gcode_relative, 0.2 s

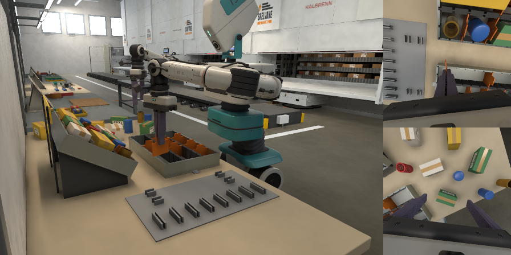R 413 -367 1038, 0 0 -100, -50 -87 0, 128. L 469 176 969, 1 0 -100, 37 -93 0, 2. Base. Camera 747 1058 1259, -40 -88 -25, -91 41 1

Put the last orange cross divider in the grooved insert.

T2 G91 G1 X-10.8 Y-32.1 Z0.1 A0.0 B0.4 C-8.1 S0.0
